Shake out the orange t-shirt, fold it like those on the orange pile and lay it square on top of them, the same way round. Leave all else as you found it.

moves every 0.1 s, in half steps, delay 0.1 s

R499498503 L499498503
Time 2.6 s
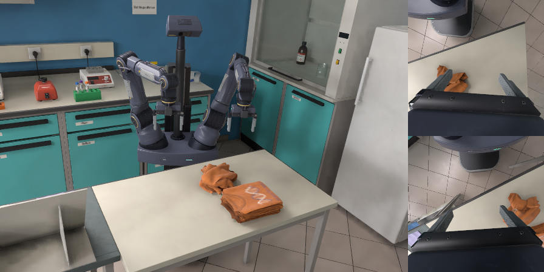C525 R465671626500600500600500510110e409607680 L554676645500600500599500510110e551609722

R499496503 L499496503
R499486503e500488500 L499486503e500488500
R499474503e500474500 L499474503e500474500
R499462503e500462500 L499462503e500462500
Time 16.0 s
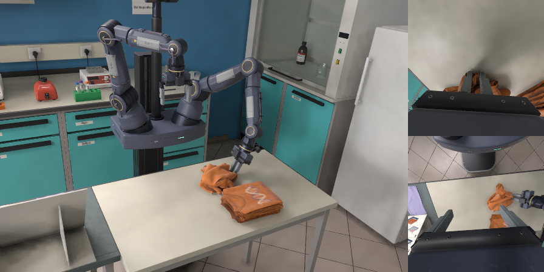C525 R475628603500600500588500547110e402564632 L545721615463591481547500412017e562602670

L498498501
L498498501500500500491
hold
L498498501499500498503
hold
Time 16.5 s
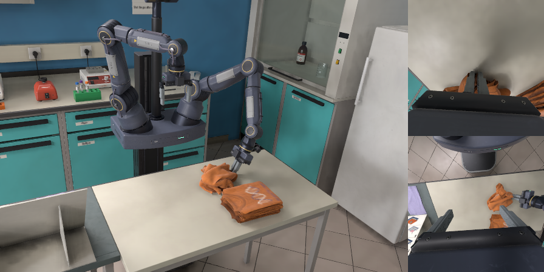C525 R475628603500600500588500547110e402564632 L545721615463591481547500412006e562602670

hold
hold
L499500503500500500495
hold
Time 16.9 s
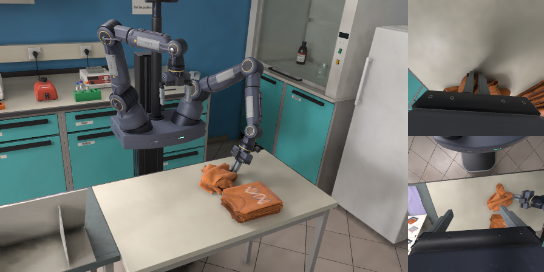C525 R475628603500600500588500547110e402564632 L545721615463591480547500412009e561602670

hold
L498498501
hold
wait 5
R492500494499494496500 L498482501
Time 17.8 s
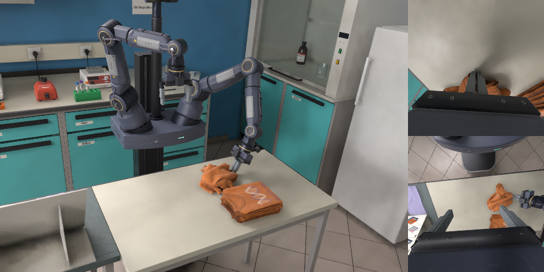C525 R475628603500600500588500547110e402564632 L545721615463591480547500412003e561602670

R483502487497488490497 L496462501
R472504480495482485507 L494438502500502500500
R467504477494476481505 L490420503
R469504474493474479500 L490412501
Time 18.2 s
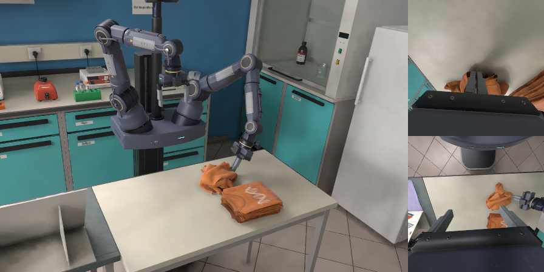C525 R472629600506600499584496554110e397564633 L545714615463591481546500411003e559597672

R473502475493474479506 L487414500
R473504475493474479500 L487414500
R471506476493474479500 L487414500
R472508478493474479500 L487410500
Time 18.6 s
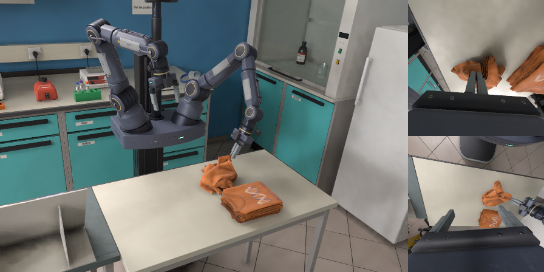C525 R466630595521598496571487569103e387565638 L543696615463591481546500411003e552586679

R475508481493474479496 L485414500499502503500
R480508483493474479500 L485414500499502504500
R484508484493474479500 L487416500498500507500
R487508487494476481500 L485416499496500508500
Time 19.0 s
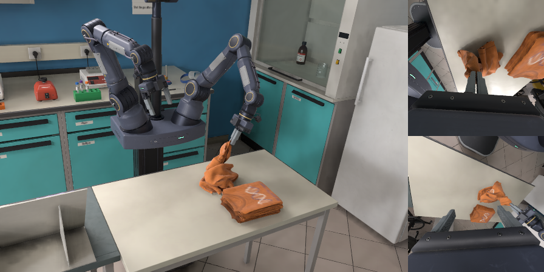C525 R461632590537593497554481582099e381566643 L540678615462590481546500411003e545578687

R487508487494478483496 L482416497495500510500
R485508486494476483500 L480416498494500513500
R483510487494478483500 L480420498494500513500
R486512488494478483500 L479418499494500513500
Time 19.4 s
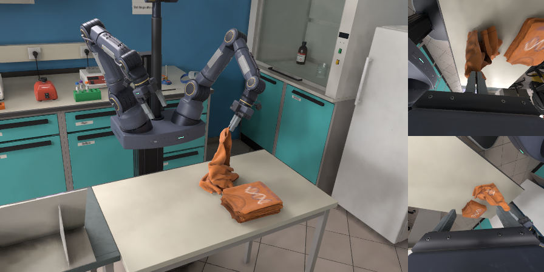C525 R458634586550586502534479592095e380566645 L536658614455586477546500411003e539573695

R486512488496476480497 L474414498494500513500
R487512487494476481507 L473416494494502513500
R488512489494478481500 L472416492494502513500
R491512490494478483500 L468414491494500513500
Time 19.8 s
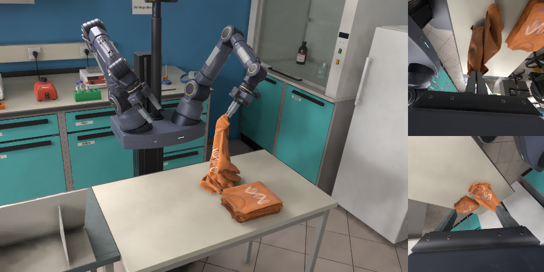C525 R456637584559580507518479596092e381566643 L532643614449582474546500411003e536571699

R490512489494476483496 L463412491494500513500
R490510489494476481500 L465412495494500513500
R490512489494478481494 L467414496493500511500
R493512490494478483500 L467412496493500511500
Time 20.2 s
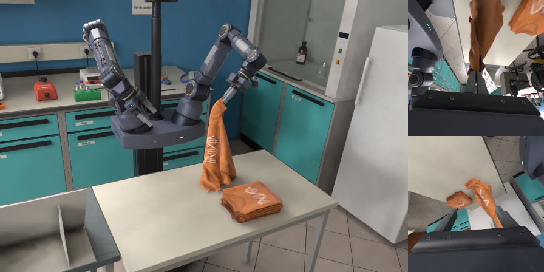C525 R454639581568572514499482598088e384566639 L525625612442576471546501411003e533569702

R493514492494476483500 L466414492494500513500
R496516493494476483500 L465414488494500513500
R496516493494478481497 L462416487494500513500
R496514495494478481500 L462420487494500513500
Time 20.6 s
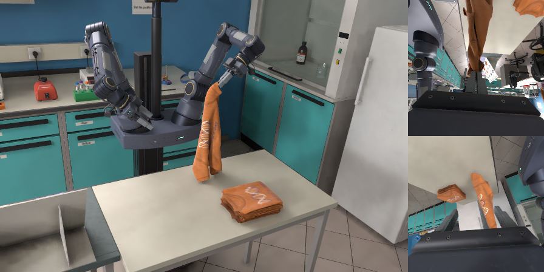C525 R452643579573564524480487597086e389567631 L518607610436570467546500411003e531568704

R497516497496476482500 L460420488492500513500
R499516496496476482500 L460420486492500513500
R499514498494478483497 L459420484494500513500
R499512498495484485500 L467432488495500510500
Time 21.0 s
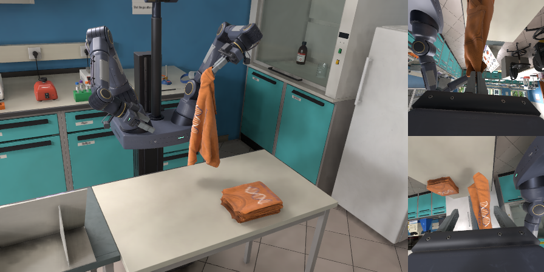C525 R452646578576555534463494593083e393570621 L510590607430562464546500411003e531568702

R501508502497488490500 L475450493496500508500
R501504502498492494500 L485472500
L494488502
R499498503500500500500
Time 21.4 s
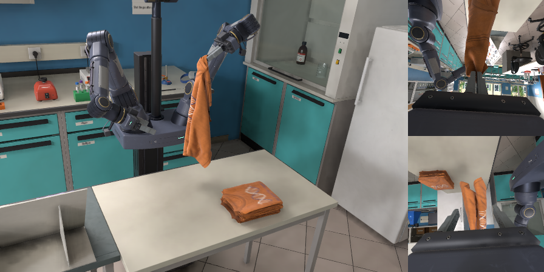C525 R452648577577550540454500589080e394572615 L505580605427558463546501411003e531568700

hold
hold
R501500502
L501500504
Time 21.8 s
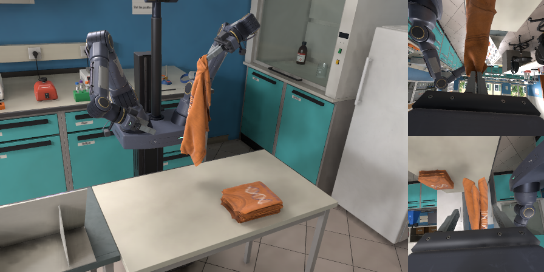C525 R452648577577550540454500589080e394572615 L505579605427557463546500411003e531568700

L501502504
hold
hold
hold
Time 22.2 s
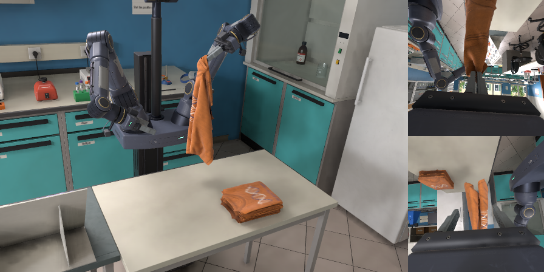C525 R452648577577550540454500589080e394572615 L505580605427557463546500411003e531568700

hold
hold
hold
hold
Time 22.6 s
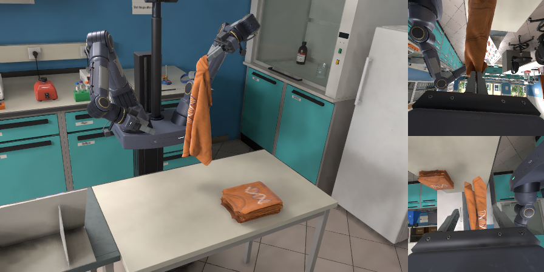C525 R452648577577550540454500589080e394572615 L505580605427557463546500411003e531568700

hold
hold
hold
hold
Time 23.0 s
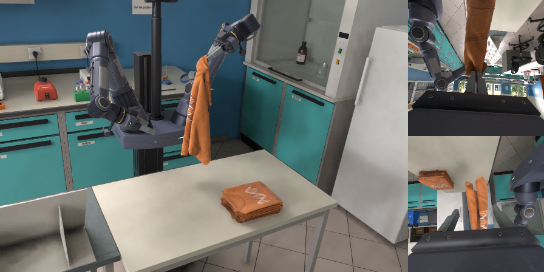C525 R452648577577550540454500589080e394572615 L505580605427557463546500411003e531568700

hold
hold
hold
hold
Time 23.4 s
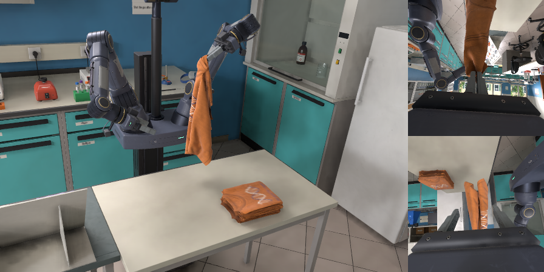C525 R452648577577550540454500589080e394572615 L505580605427557463546500411003e531568700

hold
hold
hold
hold
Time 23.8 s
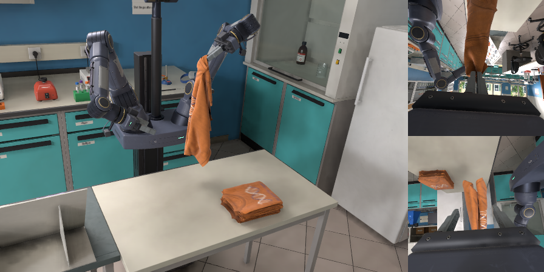C525 R452648577577550540454500589080e394572615 L505580605427557463546500411003e531568700

hold
hold
hold
hold
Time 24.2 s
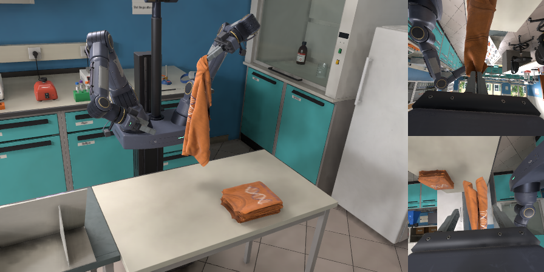C525 R452648577577550540454500589080e394572615 L505580605427557463546500411003e531568700

hold
hold
hold
hold
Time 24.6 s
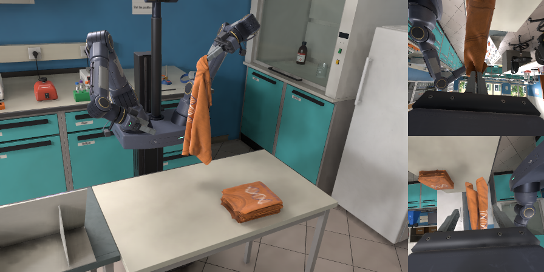C525 R452648577577550540454500589080e394572615 L505580605427557463546500411003e531568700

hold
hold
hold
hold
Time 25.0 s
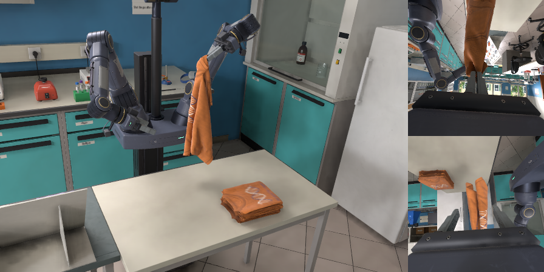C525 R452648577577550540454500589080e394572615 L505580605427557463546500411003e531568700

hold
hold
hold
hold
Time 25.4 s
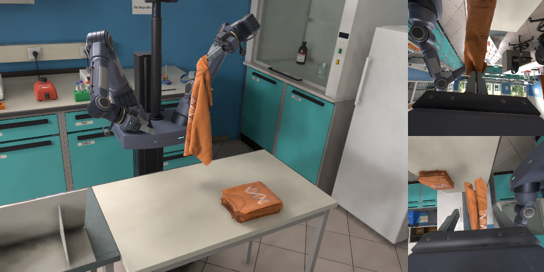C525 R452648577577550540454500589080e394572615 L505580605427557463546500411003e531568700

hold
hold
hold
hold
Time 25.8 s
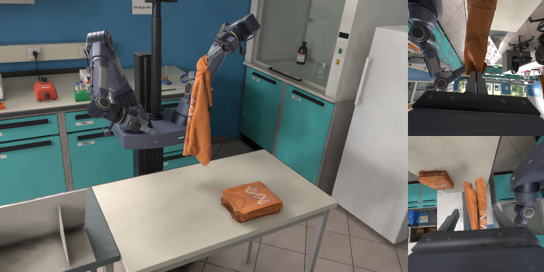C525 R452648577577550540454500589080e394572615 L505580605427557463546500411003e531568700

hold
hold
hold
hold
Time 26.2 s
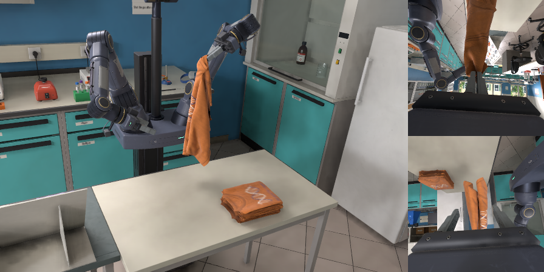C525 R452648577577550540454500589080e394572615 L505580605427557463546500411003e531568700

hold
hold
hold
hold
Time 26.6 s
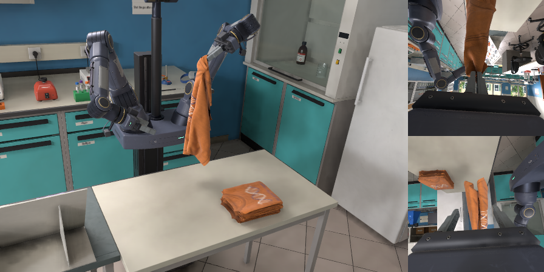C525 R452648577577550540454500589080e394572615 L505580605427557463546500411003e531568700

hold
hold
hold
hold
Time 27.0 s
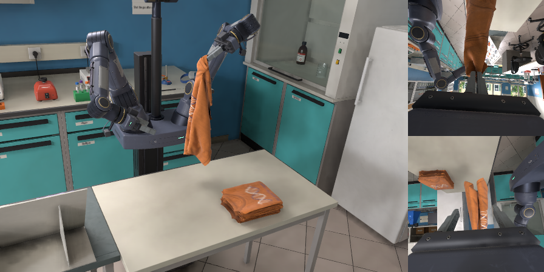C525 R452648577577550540454500589080e394572615 L505580605427557463546500411003e531568700

hold
hold
hold
hold
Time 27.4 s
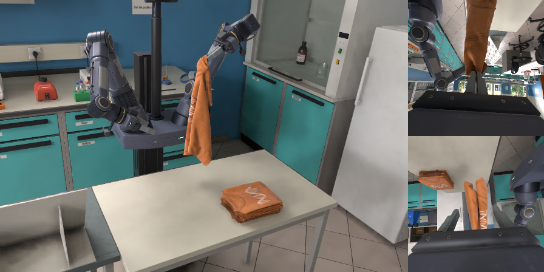C525 R452648577577550540454500589080e394572615 L505580605427557463546500411003e531568700

hold
hold
hold
hold
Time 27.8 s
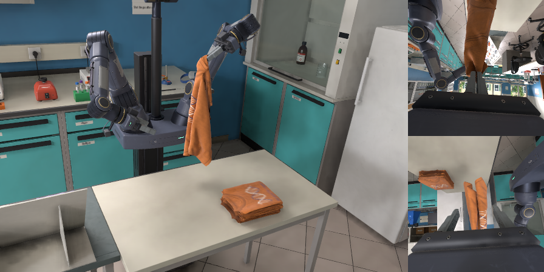C525 R452648577577550540454500589080e394572615 L505580605427557463546500411003e531568700

hold
hold
hold
hold
hold
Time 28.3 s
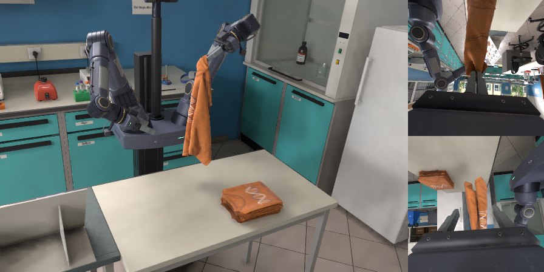C525 R452648577577550540454500589080e394572615 L505580605427557463546500411003e531568700

hold
R502502506 L503494503498494501500
R506504506501502497503 L505490503498488501500
R512508511501504496500 L506488504500478500500
R514510512501506496500 L507490502500472500500
